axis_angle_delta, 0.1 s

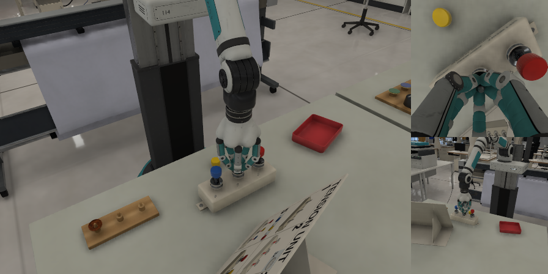R 679 -70 89, 0 0 -100, 99 11 0, 9, tips 0 -11 147, 12 -4 146, 8 11 146, -8 10 146, -10 -3 147. Camera 1174 -368 628, -73 31 -61, 43 90 -5

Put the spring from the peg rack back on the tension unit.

position: 0.0 0.0 -0.3; rotation: 0.98 -0.19 -0.03 0.1; gripper: 0.0; thumb: 0.0 0.6 -0.3; index: -0.9 0.1 -0.5; middle: -0.6 -0.7 -0.5; ring: 0.3 -0.8 -0.5; little: 1.0 0.5 -0.6
